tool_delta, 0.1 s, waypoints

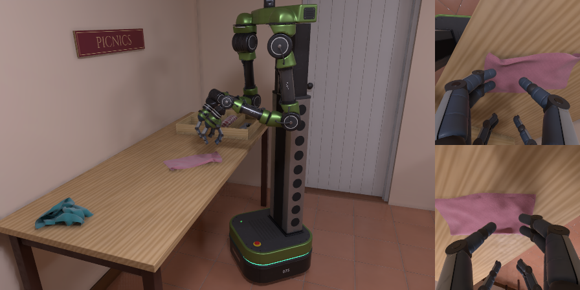R -90 597 1821, -3 99 -12, 93 8 37, 38, tips 0 -28 145, 12 27 147, -12 28 146. L -51 596 1703, -10 99 7, -96 -8 -26, 39, tips 0 28 145, 12 -27 146, -12 -28 146. Base. Camera 726, -1 34 94, 100 3 0

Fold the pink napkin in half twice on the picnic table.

R500529513500500501494t500505499i500496499m500496500 L493476517501501499493t500495499i500504500m500502500 B500499501
